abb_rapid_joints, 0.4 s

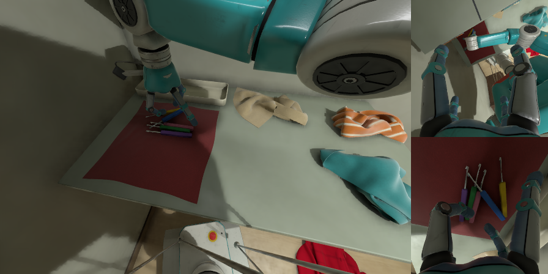R joints 56 -8 -43 54 35 -94 103, 458 47 835, 0 0 -100, 66 -75 0, 28, tips 0 -21 111, 92 0 112, 0 21 111, -96 0 109. L joints 125 29 -67 59 -62 116 -24, 417 32 1360, 0 0 -100, 0 -100 0, 126, tips 0 73 123, 73 0 123, 0 -73 123, -73 0 123. Torso joints 504. Base. Head -8 52. Camera 151 -10 1090, 61 -9 -79, -14 -99 0
T_ROB_R: MoveAbsJ [55.7,-7.6,-43.3,53.8,34.7,-94.2,103.2], vmax, fine, tool0;
T_ROB_R: g_MoveTo 28.1;
T_ROB_R: Set_thumb [0.0,-20.7,110.6];
T_ROB_R: Set_index [92.2,0.0,112.1];
T_ROB_R: Set_middle [0.0,20.8,110.8];
T_ROB_R: Set_ring [-96.2,0.0,108.6];
T_ROB_L: MoveAbsJ [124.6,29.0,-66.7,58.6,-62.1,115.5,-23.8], vmax, fine, tool0;
T_ROB_L: g_MoveTo 126.1;
T_ROB_L: Set_thumb [0.0,72.7,123.1];
T_ROB_L: Set_index [72.8,0.0,123.1];
T_ROB_L: Set_middle [0.0,-72.8,123.1];
T_ROB_L: Set_ring [-72.8,0.0,123.1];
Set_torso [504.0];
Set_base [0.0,0.0,0.0];
Set_head [-8.0,52.0];

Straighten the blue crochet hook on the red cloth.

T_ROB_R: MoveAbsJ [55.7,-7.6,-43.3,53.8,34.7,-94.2,103.1], vmax, fine, tool0;
T_ROB_R: g_MoveTo 103.0;
T_ROB_R: Set_thumb [0.0,-65.2,124.5];
T_ROB_R: Set_index [97.3,0.0,107.4];
T_ROB_R: Set_middle [0.0,63.3,124.6];
T_ROB_R: Set_ring [-97.1,0.0,108.3];
